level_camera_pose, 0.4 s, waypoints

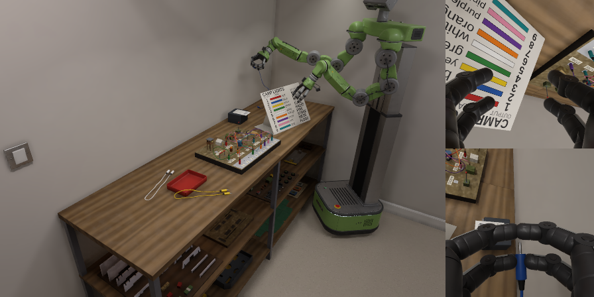R 226 534 2312, -65 57 -49, -75 -38 55, 0, tips 18 -7 129, 18 4 129, -18 12 130, -18 -11 130. L 494 668 2008, -57 82 6, -11 0 -99, 59, tips 18 38 146, 18 -37 147, -18 -37 147, -18 37 147. Base. Camera 921, 0 47 89, 100 0 0
R557634828435557451425462555000t500500500i500500500m500500500r500500500 L623667752443582506489500401059t500500500i500500500m500500500r500500500 B500500500

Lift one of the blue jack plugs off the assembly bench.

R555610819429549450430449550000t500506496i500490493m500489494r500511493 L623667752443582506489500401060m500499500r500501500
